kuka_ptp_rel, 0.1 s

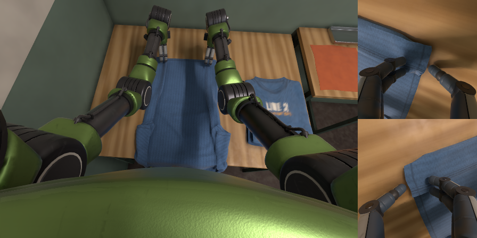R joints -11 42 57 -13 -76 -157, 705 -116 26, -26 0 -97, -94 22 25, 41, tips 0 -29 145, 12 28 147, -12 29 146. L joints -9 41 59 -12 -77 -160, 704 135 27, -26 0 -97, 95 20 -25, 41, tips 0 29 145, 12 -29 147, -12 -28 147. Torso joints 557. Base. Camera 91 4 736, 34 3 -94, 7 -100 0

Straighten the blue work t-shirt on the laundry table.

R: PTP_REL {A1 -0.15, A2 -0.50, A3 0.71, A4 -0.05, A5 -0.24, A6 0.10}
R: GRIP(27.2)
R: SET_thumb({thumb_x 0.0, thumb_y -4.5, thumb_z -0.8})
L: PTP_REL {A1 -0.07, A2 -0.67, A3 1.13, A4 -0.01, A5 -0.47, A6 -0.03}
L: GRIP(30.6)
